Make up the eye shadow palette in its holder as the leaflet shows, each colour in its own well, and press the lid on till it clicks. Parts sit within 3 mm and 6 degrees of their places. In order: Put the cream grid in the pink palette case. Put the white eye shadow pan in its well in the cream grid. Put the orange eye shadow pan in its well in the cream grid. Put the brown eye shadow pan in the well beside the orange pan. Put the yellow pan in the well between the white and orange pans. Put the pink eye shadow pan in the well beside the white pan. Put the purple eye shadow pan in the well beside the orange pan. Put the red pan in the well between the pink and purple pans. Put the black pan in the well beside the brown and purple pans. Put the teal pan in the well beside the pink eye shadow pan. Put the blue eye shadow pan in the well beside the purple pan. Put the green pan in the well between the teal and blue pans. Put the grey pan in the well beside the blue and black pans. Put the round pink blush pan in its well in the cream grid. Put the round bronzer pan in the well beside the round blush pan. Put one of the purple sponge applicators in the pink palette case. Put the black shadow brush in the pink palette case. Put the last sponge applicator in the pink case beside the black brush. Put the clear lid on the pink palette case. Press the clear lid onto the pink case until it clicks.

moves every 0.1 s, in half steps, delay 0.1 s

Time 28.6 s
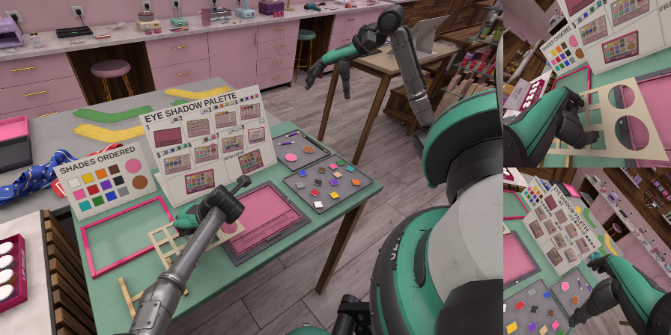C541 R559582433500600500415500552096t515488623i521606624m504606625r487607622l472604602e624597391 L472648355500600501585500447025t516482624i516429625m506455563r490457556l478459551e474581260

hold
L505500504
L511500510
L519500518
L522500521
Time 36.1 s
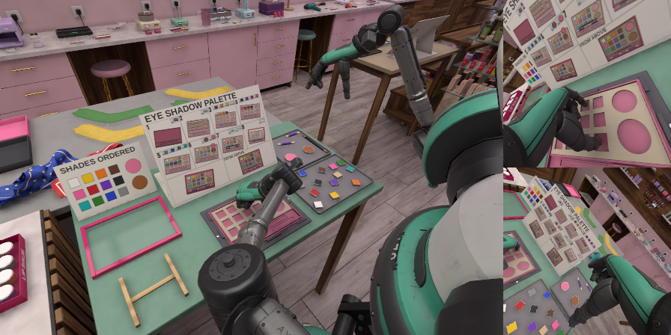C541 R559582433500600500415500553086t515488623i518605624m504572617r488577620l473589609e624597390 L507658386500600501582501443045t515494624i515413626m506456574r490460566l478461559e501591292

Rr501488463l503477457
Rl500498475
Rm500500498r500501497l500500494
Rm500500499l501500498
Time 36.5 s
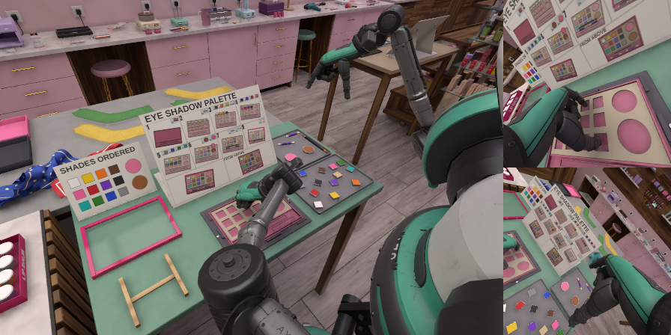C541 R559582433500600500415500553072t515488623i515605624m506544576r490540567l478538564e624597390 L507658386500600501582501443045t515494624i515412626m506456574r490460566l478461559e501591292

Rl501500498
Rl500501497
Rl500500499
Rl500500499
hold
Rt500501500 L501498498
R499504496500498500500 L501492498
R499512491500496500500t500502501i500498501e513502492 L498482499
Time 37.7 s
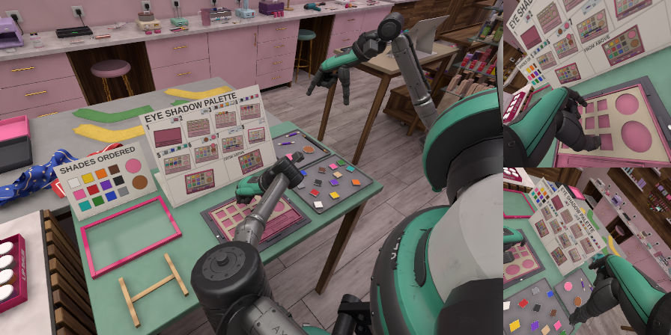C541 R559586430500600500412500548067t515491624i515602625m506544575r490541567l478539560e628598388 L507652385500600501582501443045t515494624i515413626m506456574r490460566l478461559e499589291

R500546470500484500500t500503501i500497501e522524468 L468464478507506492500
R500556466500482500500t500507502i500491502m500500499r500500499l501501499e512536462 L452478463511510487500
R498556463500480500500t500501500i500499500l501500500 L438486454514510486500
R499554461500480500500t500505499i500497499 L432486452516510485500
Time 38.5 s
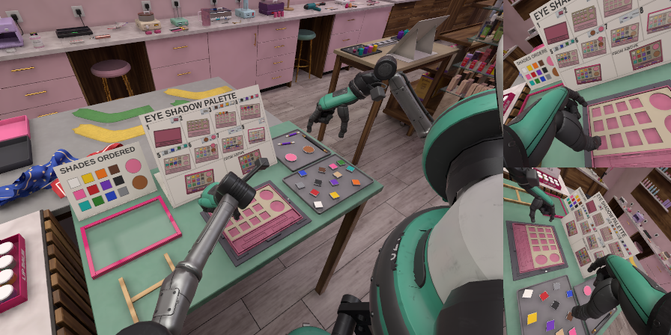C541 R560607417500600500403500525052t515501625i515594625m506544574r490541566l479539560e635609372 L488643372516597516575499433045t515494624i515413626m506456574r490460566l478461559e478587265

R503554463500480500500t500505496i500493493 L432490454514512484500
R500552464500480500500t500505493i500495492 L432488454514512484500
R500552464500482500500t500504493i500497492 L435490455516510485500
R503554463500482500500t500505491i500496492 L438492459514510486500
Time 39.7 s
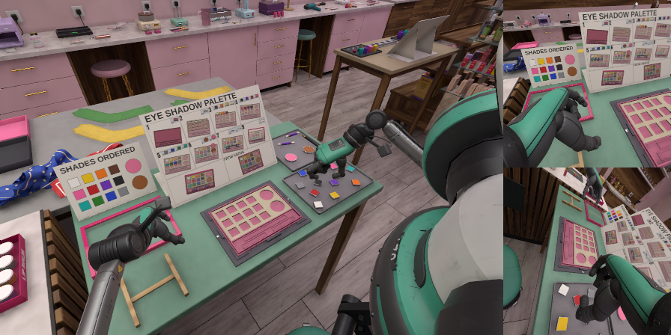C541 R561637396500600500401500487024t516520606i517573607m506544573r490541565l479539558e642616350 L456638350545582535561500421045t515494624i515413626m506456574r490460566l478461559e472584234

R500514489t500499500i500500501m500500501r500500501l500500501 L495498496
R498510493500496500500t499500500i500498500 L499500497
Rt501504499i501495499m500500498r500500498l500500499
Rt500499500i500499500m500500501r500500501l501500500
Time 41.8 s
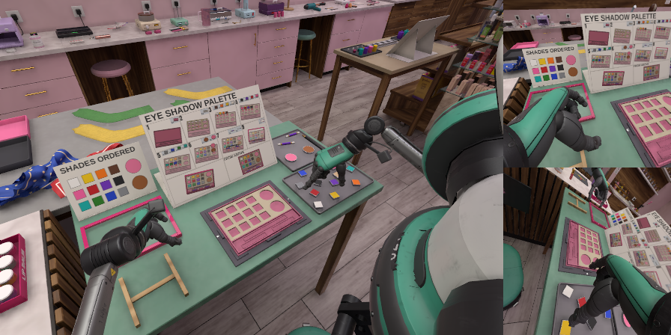C541 R560640394500600500401500483071t515488623i515605624m506544574r490540566l479539560e643616348 L455637349546582535560501420045t515494624i515413626m506456574r490460566l478461559e472584233

R500502500500488500500t500514501i500488501
R500504500500484500500t499512500i500491499
R500504500500480500500t499512500i500491500
R500506500500474500500t500513500i500489500
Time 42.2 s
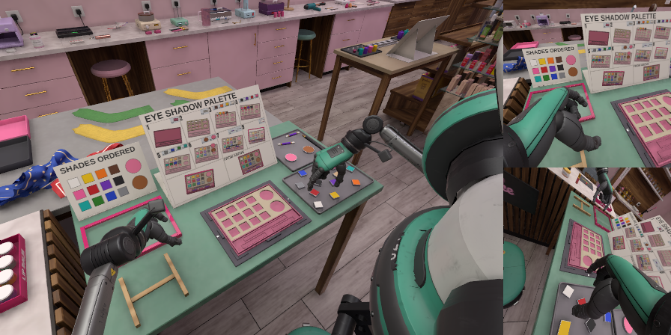C541 R560641394500600500403500475048t515504625i515591626m506544574r490540566l479539560e643615350 L455637349546582535560501420045t515494624i515413626m506456574r490460566l478461559e472584233

R501506498500470500500t500512500i500488500
R501506498500468500500t500510500i500489500
R498506499500468500500t500508500i500489500
R496506499500466500500t501505499i501492499m500500499r500500499l500500499
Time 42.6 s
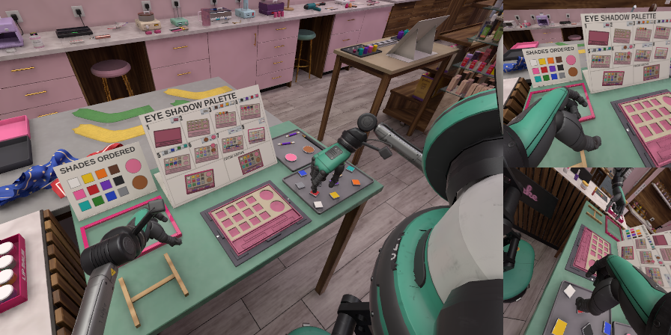C541 R560642394500600500409500459028t515518625i515578626m506544574r490540566l479539560e642614355 L455637349546582535560501420045t515494624i515413626m506456574r490460566l478461559e472584233

R498508499500466500500t500499500i500498500m500500501r501500500l501500500
R498508499500466500500t500500499i500498500m500500501
R501508498500466500500t501511498i501488498m500500499r500500499l500500499
R501506498500466500500t500501500i500498500m500500499r499500500l500499500
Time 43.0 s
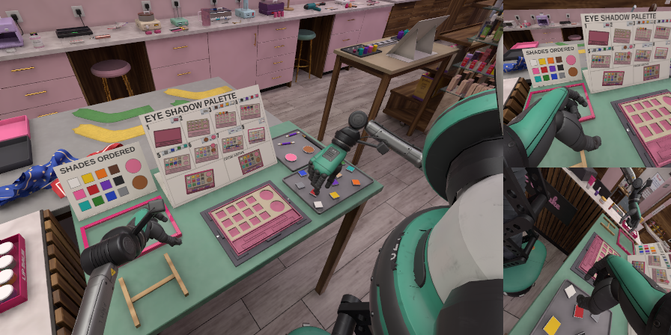C541 R560644394500600500423500436020t515522624i515571626m506543574r491540566l479539560e641612362 L455637349546582535560501420045t515494624i515413626m506456574r490460566l478461559e472584233

R501508498500468500500t500504500i500496499l500500499
R498508499500468500500t499496501i499506501m500500501l500500501
R498506499500466500500
R499506497498466499500e491478537
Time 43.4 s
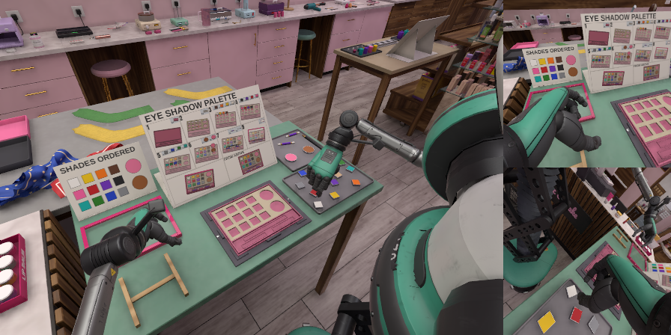C541 R560645393499600500438500421012t515527624i516565625m506543573r490540566l479539559e639610368 L455637349546582535560501420045t515494624i515413626m506456574r490460566l478461559e472584233

R499508497501466498500e495468543
R499508497500468500500e492472540
R500506500500468500500e488480532
R500506500500466500500e488476534
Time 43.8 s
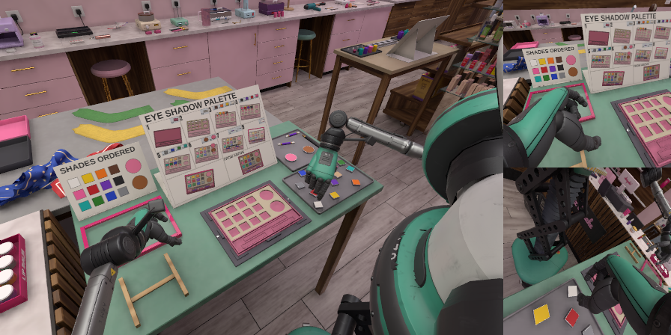C541 R559647393500600501460501408016t515525624i515569625m506544574r490540566l478539560e637604376 L455637349546582535560501420045t515494624i515413626m506456574r490460566l478461559e472584233

R499506497500466500500e488468538
R499506497500466500500e486472533
R498506499500468500500e485474531
R498506499500470500500e485472531
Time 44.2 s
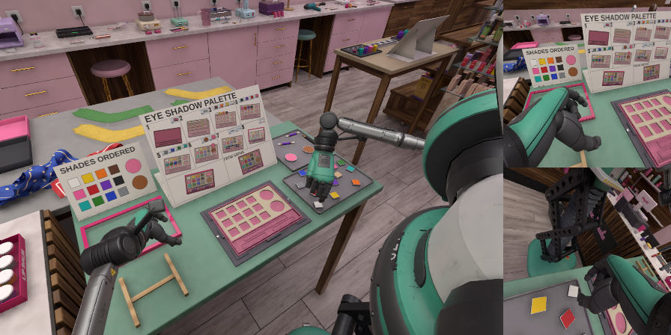C541 R559649392500600500486500401016t515525624i515569625m506544574r490540566l478539560e634599383 L455637349546582535560501420045t515494624i515413626m506456574r490460566l478461559e472584233

R501508498500472500500e485480524
R501506498499476502500e486484521
R503510499500480500500e488486515
R503514499500486500500e491490512
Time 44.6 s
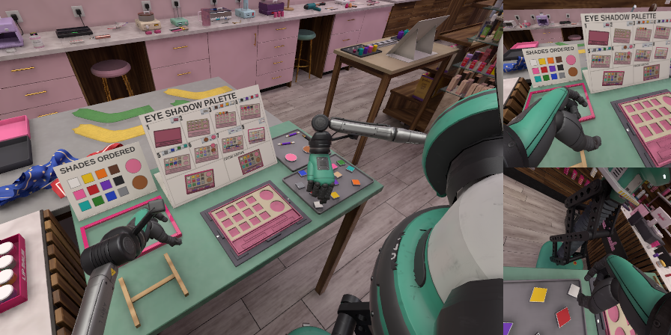C541 R559650392500600500506500400016t515525624i515569625m506544574r490540566l478539560e631595389 L455637349546582535560501420045t515494624i515413626m506456574r490460566l478461559e472584233

R500518500e494498504
R500522500e494506498
R498518499500500500500e495508496
R498512499
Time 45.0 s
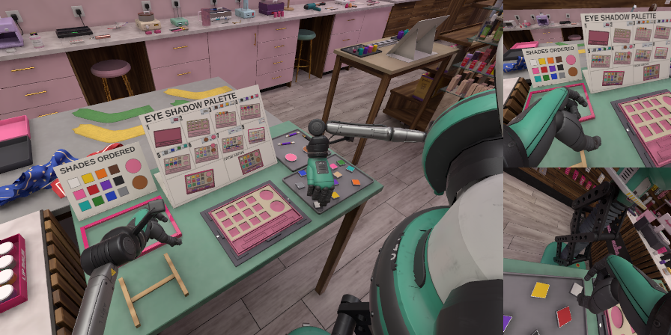C541 R559654392500600500512500401016t515525624i515569625m506544574r490540566l478539560e630594390 L455637349546582535560501420045t515494624i515413626m506456574r490460566l478461559e472584233

R500508500
hold
hold
hold
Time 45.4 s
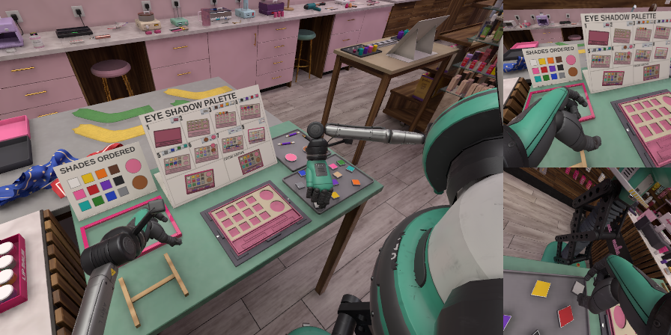C541 R559656392500600500513500401016t515525624i515569625m506544574r490540566l478539560e629595390 L455637349546582535560501420045t515494624i515413626m506456574r490460566l478461559e472584233

hold
R500500500
R501504503
R501506503
R501506503
R501506503
R501508503
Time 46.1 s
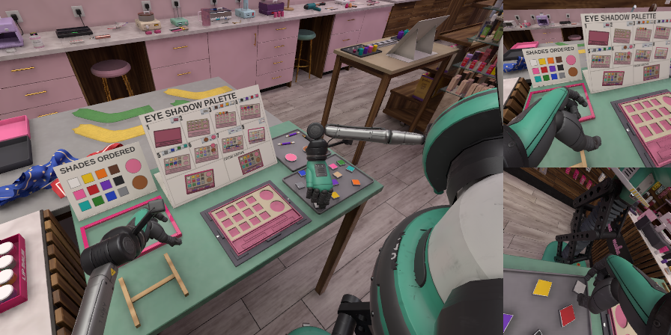C541 R559657393500600500513500401016t515525624i515569625m506544574r490540566l478539560e629595389 L455637349546582535560501420045t515494624i515413626m506456574r490460566l478461559e472584233

R502508501
R500508500
R500508500
R500508500
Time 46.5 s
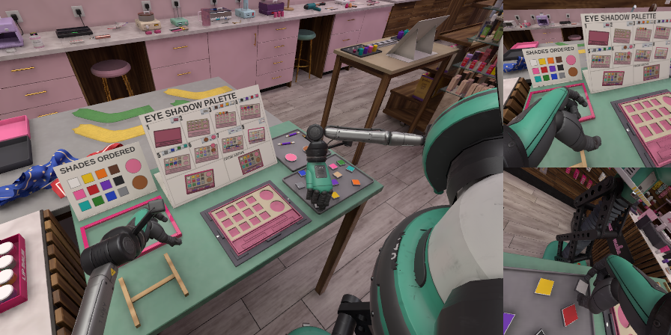C541 R559659393500600500513500401016t515525624i515569625m506544574r490540566l478539560e629596389 L455637349546582535560501420045t515494624i515413626m506456574r490460566l478461559e472584233

R500506500
R500506500
R500506500
R500500500
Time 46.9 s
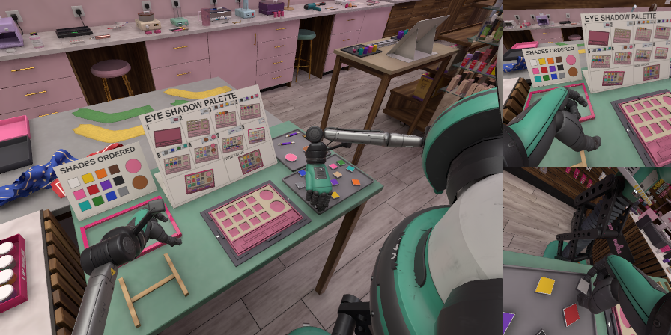C541 R559660393500600500513500401016t515525624i515568625m506544574r490540566l478539560e628596389 L455637349546582535560501420045t515494624i515413626m506456574r490460566l478461559e472584233

hold
Ri499502500
hold
hold
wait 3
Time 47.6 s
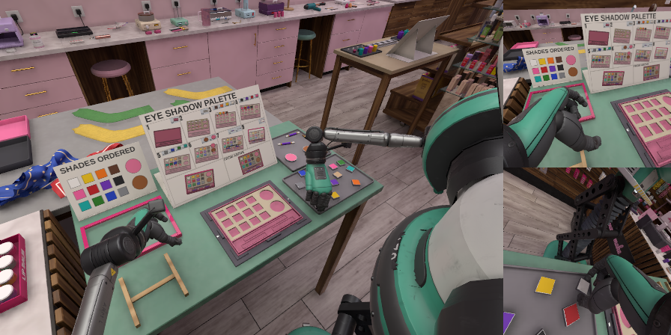C541 R559660393500600500513500401016t515525624i515569625m506544574r490540566l478539560e628596389 L455637349546582535560501420045t515494624i515413626m506456574r490460566l478461559e472584233

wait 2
Ri500502501
hold
Rt500505500i500496500
Ri500494500
Ri500494500
Rt500499500i500498500
Rt501504499i501495498m500500499r500500499l501500499
Rt501506499i501494498m500500497r500500497l501500497
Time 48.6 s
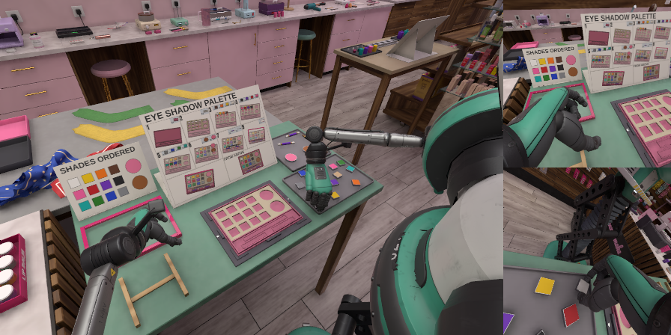C541 R559660393500600500513500401012t515527624i515566626m506543574r490540566l478539560e628596389 L455637349546582535560501420045t515494624i515413626m506456574r490460566l478461559e472584233

Rt501507499i501494499
Rt500507499m500500497r500500497l501500497
Rm500500497r500500497l500500498
R500498500t500506498i500494498m500500497l500501498
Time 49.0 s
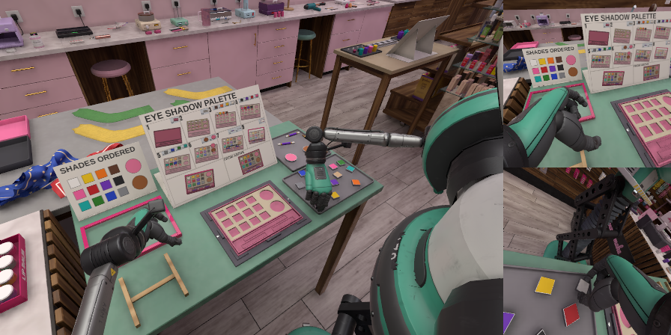C541 R559660393500600500513500401011t515528624i515565626m506544571r490540563l479539557e628596389 L455637349546582535560501420045t515494624i515413626m506456574r490460566l478461559e472584233

R500496500
R500492500m500500497r500501498l500501498
R499486502
R499484502
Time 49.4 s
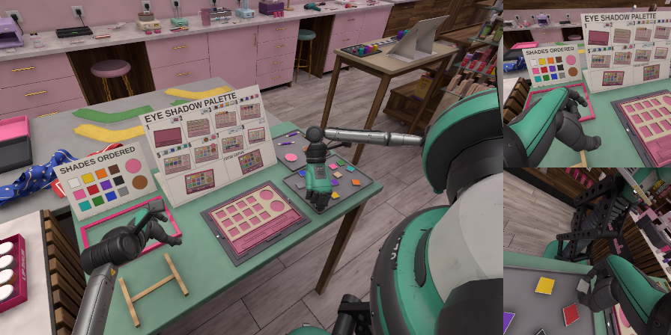C541 R559660393500600500512500401011t515528624i515565625m507544568r490540561l479540555e628596389 L455637349546582535560501420045t515494624i515413626m506456574r490460566l478461559e472584233

R499484502
R499486502
R499488502
R499492502
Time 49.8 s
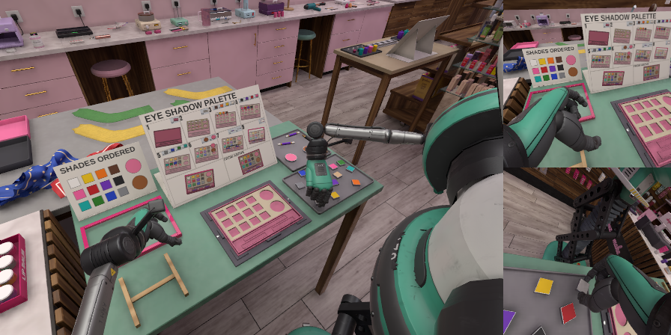C541 R559656393500600500513500401011t515528624i515565625m507544566r490541559l478540553e629595390 L455637349546582535560501420045t515494624i515413626m506456574r490460566l478461559e472584233

R500494500
R500496500
hold
R500498500
